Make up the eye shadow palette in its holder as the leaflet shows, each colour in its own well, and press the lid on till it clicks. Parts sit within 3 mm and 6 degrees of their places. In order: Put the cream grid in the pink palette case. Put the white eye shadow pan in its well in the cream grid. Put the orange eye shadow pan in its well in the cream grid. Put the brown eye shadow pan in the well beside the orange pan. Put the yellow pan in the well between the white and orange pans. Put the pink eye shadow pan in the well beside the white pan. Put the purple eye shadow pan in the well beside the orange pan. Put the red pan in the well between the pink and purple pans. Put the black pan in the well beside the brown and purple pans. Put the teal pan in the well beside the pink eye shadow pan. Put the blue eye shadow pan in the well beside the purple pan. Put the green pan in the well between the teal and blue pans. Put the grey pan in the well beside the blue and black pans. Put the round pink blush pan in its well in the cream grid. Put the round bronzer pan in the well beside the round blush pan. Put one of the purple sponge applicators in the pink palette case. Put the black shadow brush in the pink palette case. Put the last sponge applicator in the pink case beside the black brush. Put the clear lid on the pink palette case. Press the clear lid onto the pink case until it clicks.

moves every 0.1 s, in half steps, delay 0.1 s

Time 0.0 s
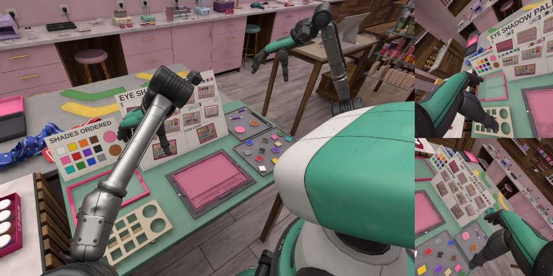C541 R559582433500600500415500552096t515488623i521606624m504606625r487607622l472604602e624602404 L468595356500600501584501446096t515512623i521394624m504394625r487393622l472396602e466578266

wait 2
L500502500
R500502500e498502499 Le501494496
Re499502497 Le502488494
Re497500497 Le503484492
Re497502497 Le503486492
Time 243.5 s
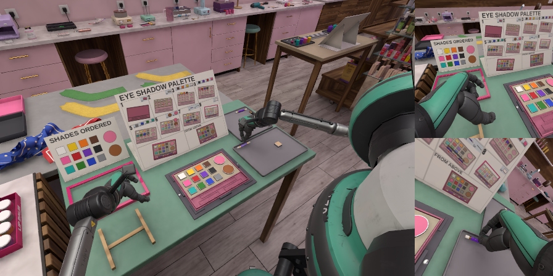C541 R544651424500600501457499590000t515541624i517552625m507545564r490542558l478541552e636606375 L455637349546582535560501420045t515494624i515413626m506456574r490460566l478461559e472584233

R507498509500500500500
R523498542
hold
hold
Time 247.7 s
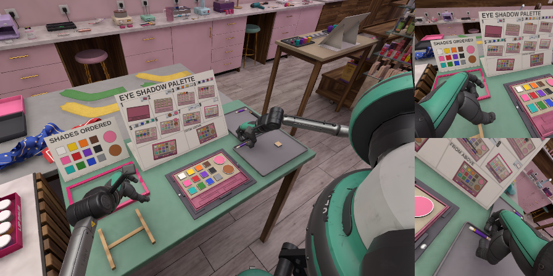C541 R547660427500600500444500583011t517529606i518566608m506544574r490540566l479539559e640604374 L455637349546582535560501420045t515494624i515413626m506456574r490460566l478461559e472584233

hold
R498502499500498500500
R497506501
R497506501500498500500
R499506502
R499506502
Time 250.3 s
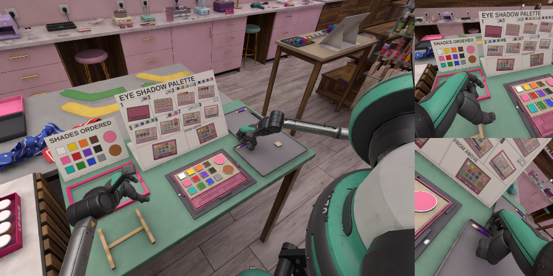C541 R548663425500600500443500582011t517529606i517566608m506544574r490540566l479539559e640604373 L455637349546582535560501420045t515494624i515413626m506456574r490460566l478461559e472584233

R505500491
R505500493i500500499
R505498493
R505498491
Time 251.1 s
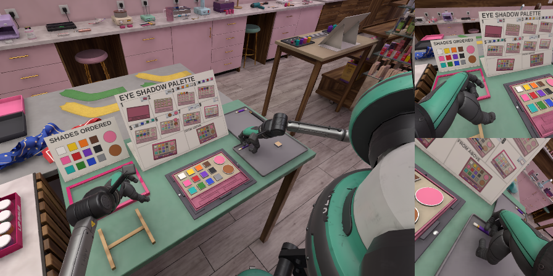C541 R550663422500600500443500582011t517529606i517566607m506544574r490540566l479539559e643604370 L455637349546582535560501420045t515494624i515413626m506456574r490460566l478461559e472584233

R505500493
R504500495
R503500497
hold
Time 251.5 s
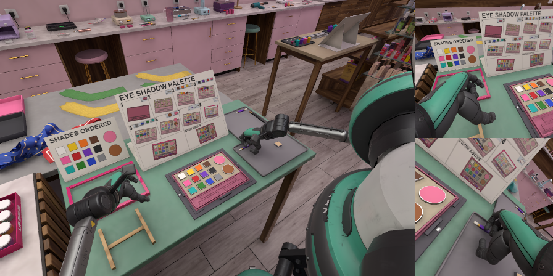C541 R551663420500600500443500582011t517529606i517566607m506544574r490540566l479539559e644604369 L455637349546582535560501420045t515494624i515413626m506456574r490460566l478461559e472584233

hold
hold
hold
hold
R501500498i500499501
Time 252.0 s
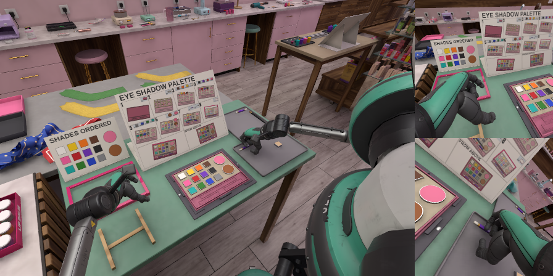C541 R551663420500600500443500582011t517529606i517566607m506544574r490540566l479539559e644604369 L455637349546582535560501420045t515494624i515413626m506456574r490460566l478461559e472584233

R504500495
R505500493
R505500491
R506500489
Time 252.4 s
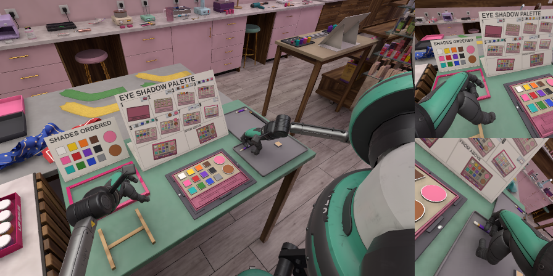C541 R552663419500600500443500582011t517529606i517565608m506544574r490540566l479539559e645604368 L455637349546582535560501420045t515494624i515413626m506456574r490460566l478461559e472584233

R506502489
R506502489
R506502489i500501500
R507502492
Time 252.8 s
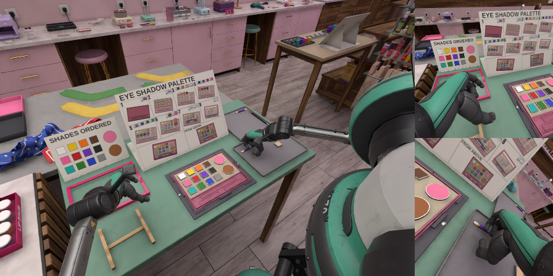C541 R553663417500600500443500582011t517529606i518565608m506544574r490540566l479539559e646604367 L455637349546582535560501420045t515494624i515413626m506456574r490460566l478461559e472584233

R507502492
R507502492
R505502491
R505502493
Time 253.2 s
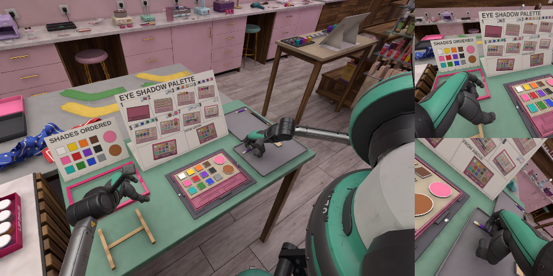C541 R555663416500600500443500582011t517529606i518566608m506544574r490540566l479539559e647603365 L455637349546582535560501420045t515494624i515413626m506456574r490460566l478461559e472584233

R504502495
hold
R501500498i499500500
R501498498
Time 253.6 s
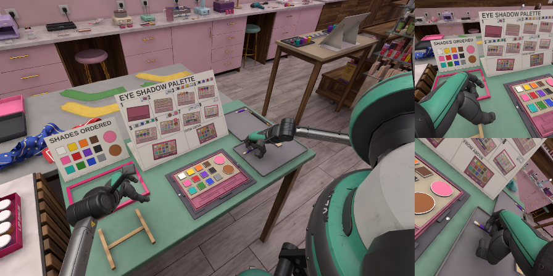C541 R555663415500600500443500582011t517529606i518566608m506544574r490540566l479539559e648603364 L455637349546582535560501420045t515494624i515413626m506456574r490460566l478461559e472584233

R500494500i500499500
R499490502
R496488505
R494490511
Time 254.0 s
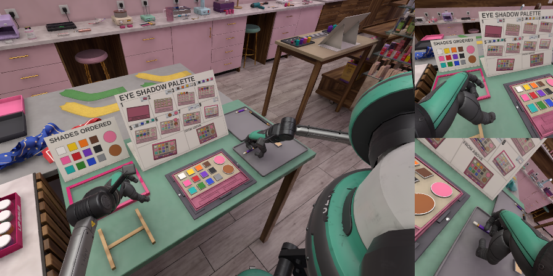C541 R555662415500600500443500582011t517529606i517565608m506544574r490540566l479539559e648603364 L455637349546582535560501420045t515494624i515413626m506456574r490460566l478461559e472584233

R493494514
R489498517
R487498519
R489498517
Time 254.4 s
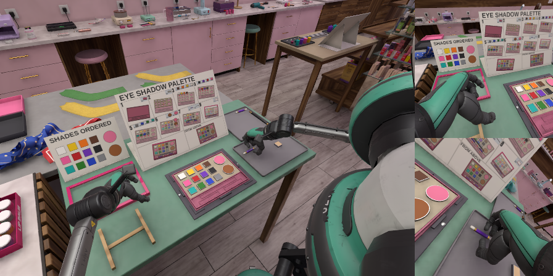C541 R553661418500600500443500582011t517529606i517565608m506544574r490540566l479539559e647603367 L455637349546582535560501420045t515494624i515413626m506456574r490460566l478461559e472584233

R490498516
R493502512500502500500
R495504509
R497506503
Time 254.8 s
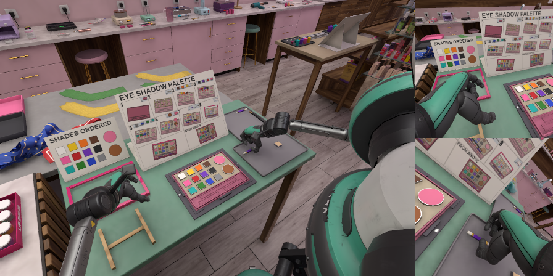C541 R551661421500600500443500582011t517529606i517565608m506544574r490540566l479539559e644604369 L455637349546582535560501420045t515494624i515413626m506456574r490460566l478461559e472584233

R497504501
hold
R500500500
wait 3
R501500498
R503500497500498500500
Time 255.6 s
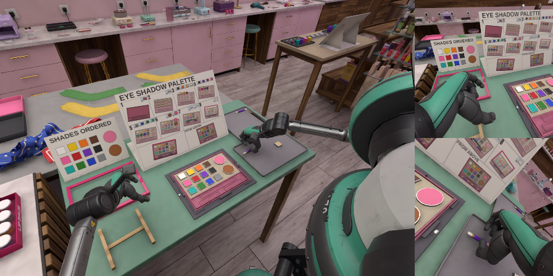C541 R551662421500600500443500582011t517529606i517565608m506544574r490540566l479539559e643604369 L455637349546582535560501420045t515494624i515413626m506456574r490460566l478461559e472584233

R505500493
R505500493500498500500e508492501
R505502491500498500500
R503502491500496500500
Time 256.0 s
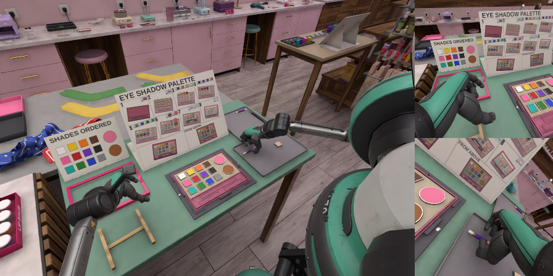C541 R552662420500600500443500582011t517529606i517565608m506544574r490540566l479539559e644603369 L455637349546582535560501420045t515494624i515413626m506456574r490460566l478461559e472584233

R503502492
R501504496
R500506500
R500508500
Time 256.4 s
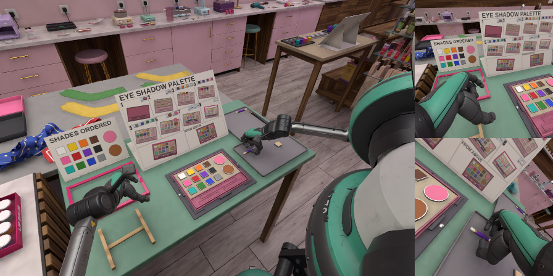C541 R552662419500600500441500581011t517529606i517565608m506544574r490540566l479539559e646603368 L455637349546582535560501420045t515494624i515413626m506456574r490460566l478461559e472584233

R500510500
R500510500
R499510502
R499510502
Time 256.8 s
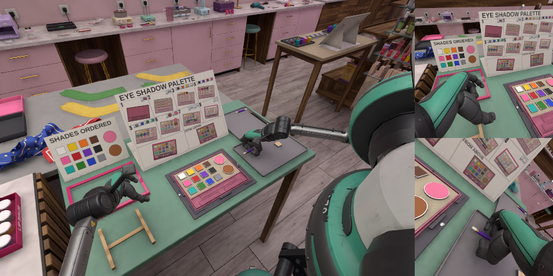C541 R552664419500600500441500581011t517529606i517565608m506544574r490540566l479539559e645603368 L455637349546582535560501420045t515494624i515413626m506456574r490460566l478461559e472584233

R500508500
R501498498t500501500
Ri500500501
Ri500500501
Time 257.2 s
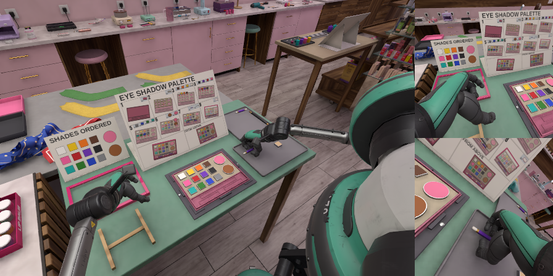C541 R552665419500600500441500581010t517529606i518565607m506544574r490540566l479539559e645604368 L455637349546582535560501420045t515494624i515413626m506456574r490460566l478461559e472584233

hold
R500500500
hold
Rt500505500i500495500
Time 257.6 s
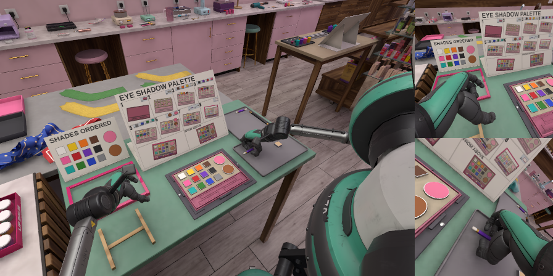C541 R552665419500600500441500581010t517529606i518565608m506544574r490540566l479539559e645604368 L455637349546582535560501420045t515494624i515413626m506456574r490460566l478461559e472584233

hold
Ri500495500
Ri500495500
Rt500501500
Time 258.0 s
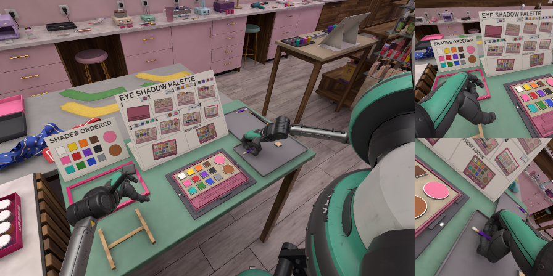C541 R552665419500600500441500581002t517534606i518560608m506544574r490540566l479539559e645604368 L455637349546582535560501420045t515494624i515413626m506456574r490460566l478461559e472584233

Rt500501500i500495500
Rt500503500i500495500
Rt500503500i500498500
Rt500501499i500499499m500500499
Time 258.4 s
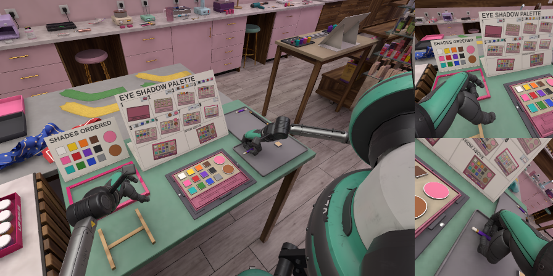C541 R552665419500600500441500581000t517535606i519556608m506544574r490540566l479539559e645604368 L455637349546582535560501420045t515494624i515413626m506456574r490460566l478461559e472584233

Rt501502498i501497498m500500497r500500497l500500498
Rl501500497
R500502500t501503498i501496498m500500497r500500497
Rm500500497r500500497l501501497
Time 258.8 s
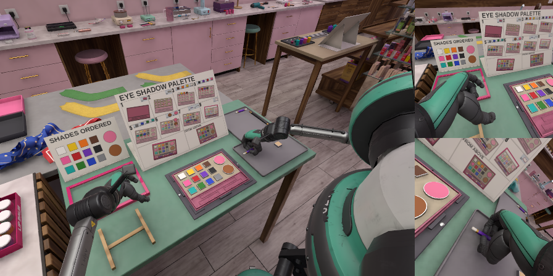C541 R552665419500600500441500581000t518535606i519555607m506544572r490540563l479539557e645604368 L455637349546582535560501420045t515494624i515413626m506456574r490460566l478461559e472584233

Ri500497499m500500497r500500497
Rm500500497r500500497l500500498
R500498500m500500497r500500497l500500498
R500494500
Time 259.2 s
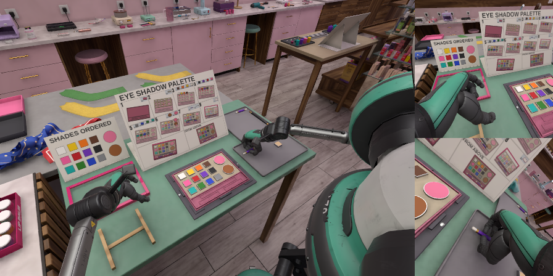C541 R552665419500600500441500581000t518535605i519555607m506544568r490540560l479540554e645604368 L455637349546582535560501420045t515494624i515413626m506456574r490460566l478461559e472584233

R500490500t500504499m500500497r500501498l500501499
R500482500
R500476500
R499474497i501496498m500501500r499501499l500501499
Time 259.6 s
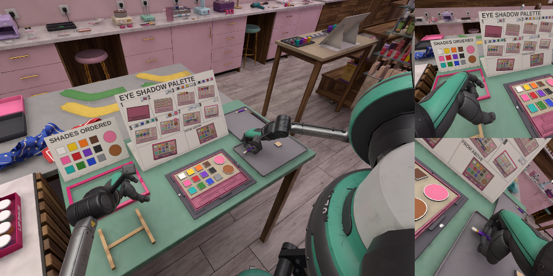C541 R552662419500600500441500581000t518536606i519555608m506544565r491541558l479540553e645603368 L455637349546582535560501420045t515494624i515413626m506456574r490460566l478461559e472584233

R497478490
R497484480
R494490468
R492496457500502500500
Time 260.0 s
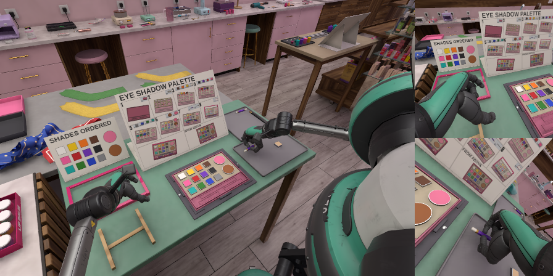C541 R551658416500600500441500581000t518536606i519555608m506545565r490541557l479541552e646602368 L455637349546582535560501420045t515494624i515413626m506456574r490460566l478461559e472584233

R489500447
R487500442500502500500
R484500437
R483498434500502500500e495516483
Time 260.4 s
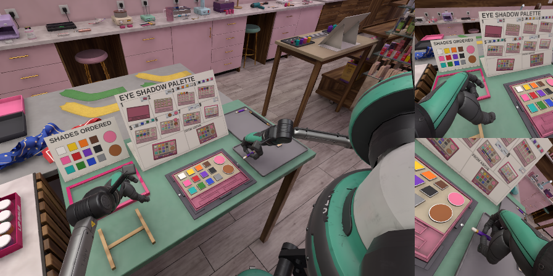C541 R549658405500600500442500582000t518536606i519555608m506545565r490542557l479541552e646605364 L455637349546582535560501420045t515494624i515413626m506456574r490460566l478461559e472584233

R483500430e493516483
R481500429500502500500
R471500432
R457500442
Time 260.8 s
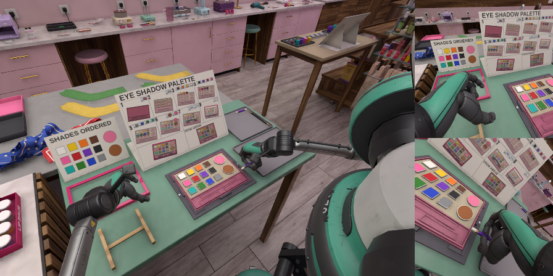C541 R545658391500600501443499582000t518536606i519555608m506545565r490541557l479541552e645609360 L455637349546582535560501420045t515494624i515413626m506456574r490460566l478461559e472584233

R444500448
R440502453
R442502456
R447500458
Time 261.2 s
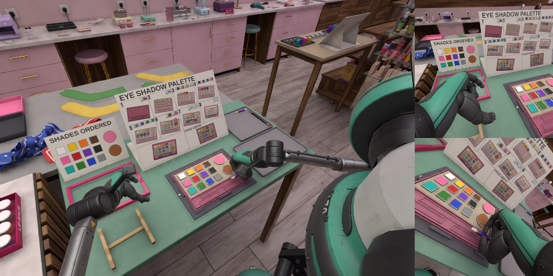C541 R534658380500600501444500583000t518536606i519555608m506545565r490541557l479541552e635618357 L455637349546582535560501420045t515494624i515413626m506456574r490460566l478461559e472584233

R451500459
R454500462e448524490
R455498465e450520491
R459498466e453518487
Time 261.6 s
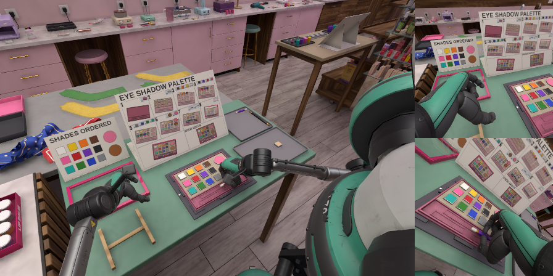C541 R524658372500600501444500583000t518536606i519555608m506545565r490542557l479541552e624624354 L455637349546582535560501420045t515494624i515413626m506456574r490460566l478461559e472584233

R463498467e458516487
R466498471e460514486
R469498474e464510487
R470498477e466508488
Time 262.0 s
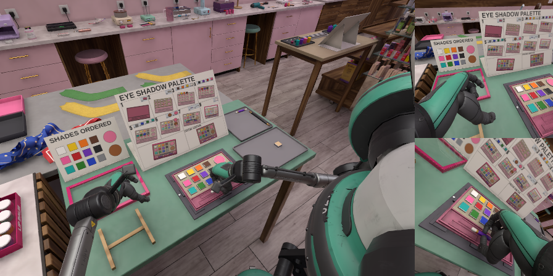C541 R516658366500600501444500583000t518536606i519555608m506545565r490542557l479541552e615628352 L455637349546582535560501420045t515494624i515413626m506456574r490460566l478461559e472584233

R474500478e470506489
R475500480e474506491
R480502484500502500500
R485506488
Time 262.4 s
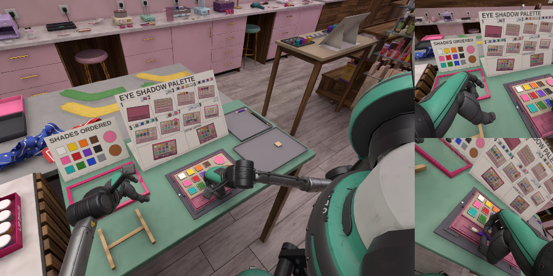C541 R511658361500600501444500583000t518536606i519555608m506545565r490542557l479541552e608629349 L455637349546582535560501420045t515494624i515413626m506456574r490460566l478461559e472584233

R490508492
R493510495
R496508499
R500508500
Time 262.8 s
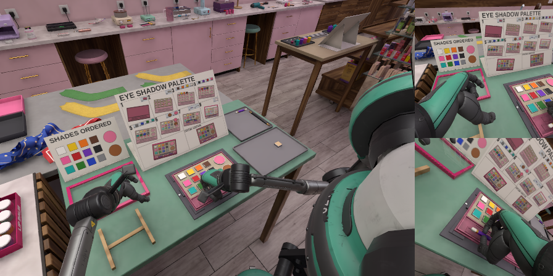C541 R509660360500600500444500583000t518536606i519555608m506545565r490542557l479541552e606630348 L455637349546582535560501420045t515494624i515413626m506456574r490460566l478461559e472584233

R500504500
hold
hold
hold
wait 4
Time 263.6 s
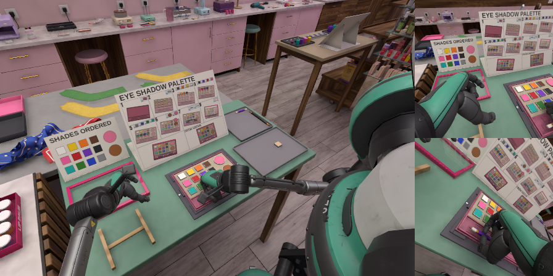C541 R509661360500600500444500583000t518536606i519555608m506545565r490541557l479541552e606630348 L455637349546582535560501420045t515494624i515413626m506456574r490460566l478461559e472584233

R501500498
R499502497500504500500
R499502497
R499502497500504500500
hold
R500502500
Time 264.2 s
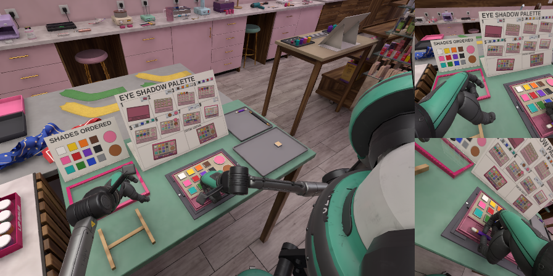C541 R509661359500600500446500584000t518536606i519555608m506545565r490542557l479541552e605630347 L455637349546582535560501420045t515494624i515413626m506456574r490460566l478461559e472584233

R500502500
hold
Rt501503499r500501500
hold
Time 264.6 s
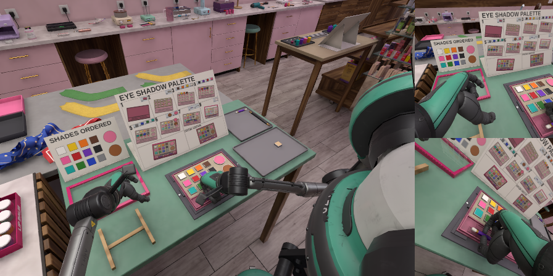C541 R508662359500600500446500584000t518536606i519555608m506545565r490542557l479541552e605630347 L455637349546582535560501420045t515494624i515413626m506456574r490460566l478461559e472584233

hold
hold
Rt500501500i500498499
Rt499500500i500499500
Rt500499500i500501500
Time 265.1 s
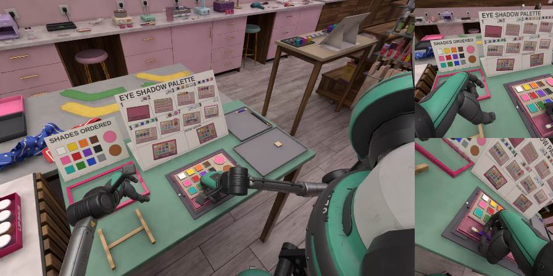C541 R508662359500600500446500584000t518536606i519555608m506545565r490542557l479541552e605630347 L455637349546582535560501420045t515494624i515413626m506456574r490460566l478461559e472584233

Rt500498500i500502500
R500500500t500497500i500502499
Rt500496501i500503500
Rt501496502i500503500
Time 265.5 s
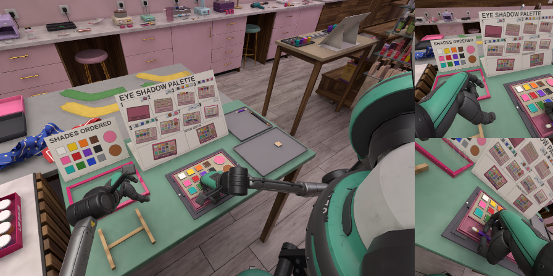C541 R508662359500600500446500584002t517534605i519557608m506545565r490542557l479541552e605630347 L455637349546582535560501420045t515494624i515413626m506456574r490460566l478461559e472584233

Rt501497501
Rt501497500
hold
Rt500498500
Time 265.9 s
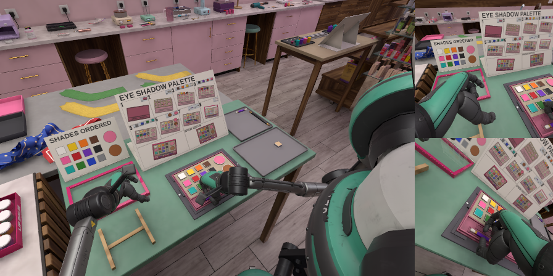C541 R508662359500600500446500584007t518530606i519560608m506545565r490542557l479541552e605630347 L455637349546582535560501420045t515494624i515413626m506456574r490460566l478461559e472584233

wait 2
Rt499500500
hold
Rt499501500
hold
R500494500
R500486500
R501478503500502500500t500501501i499502500m500499503r500500502l500499502
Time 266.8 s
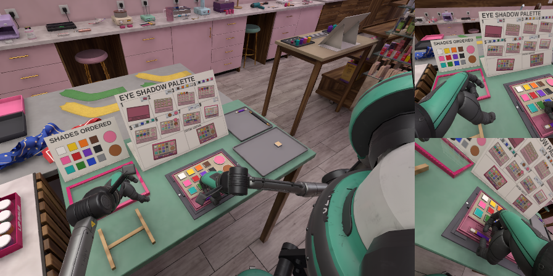C541 R508661359500600500446500584007t517530606i519560608m506545565r490542557l479541552e605630347 L455637349546582535560501420045t515494624i515413626m506456574r490460566l478461559e472584233

R504474506t500502501m500499505r500498503l500500503
R515478518500504500500m500500506r500497504l500499503
R528486534500508500500m500500506r500498504l500500503
R543492547500512500500t500499500i500501500m500500502r500499503
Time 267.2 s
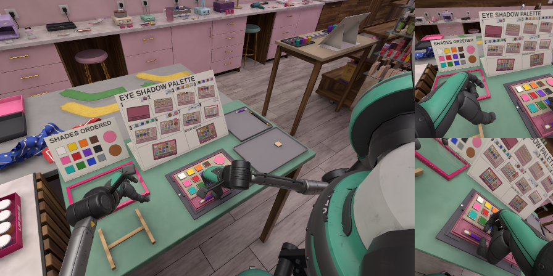C541 R510656362500600500448500586006t517532607i518562608m506544570r490540561l478541555e605630347 L455637349546582535560501420045t515494624i515413626m506456574r490460566l478461559e472584233

R552494557500514500500t500499500m500500502r500500502l500500502e544490518
R560496564500516500500i500501500m500500502r500500502e550488520
R563494572500520500500l500500501e551484518
R566494577500520500500t501499500i500501500r500500502l500500501
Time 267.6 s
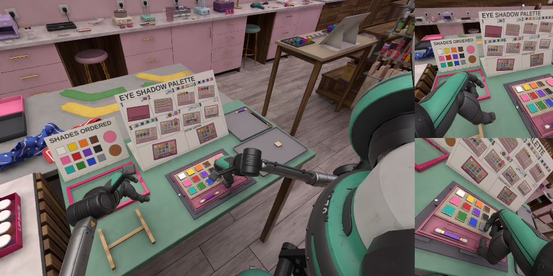C541 R520655372500600500456500590007t517531607i518563608m506544573r490539564l478540557e614628351 L455637349546582535560501420045t515494624i515413626m506456574r490460566l478461559e472584233

R566492577500520500500r500501502l501499502
R564494576501520498500t500498500i500501500
R563492578501522498500
R561494579503526499500
